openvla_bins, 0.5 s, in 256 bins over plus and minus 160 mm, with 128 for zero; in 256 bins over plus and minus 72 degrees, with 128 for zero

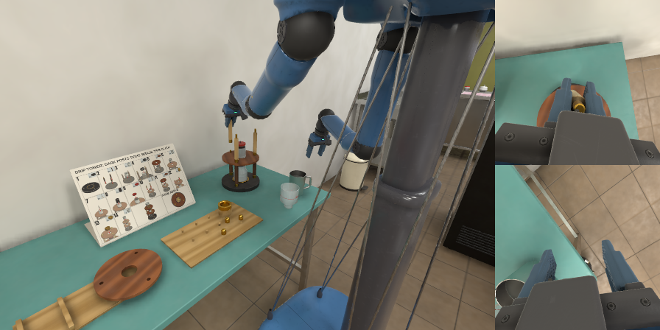R 357 -59 1354, -10 78 62, 93 -14 33, 65. L -94 -215 1328, -25 58 78, 89 -18 42, 19. Base. Camera 662, 1 -91 -41

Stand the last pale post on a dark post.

128 128 128 128 128 128 176 128 142 133 128 128 128 0 128 128 128
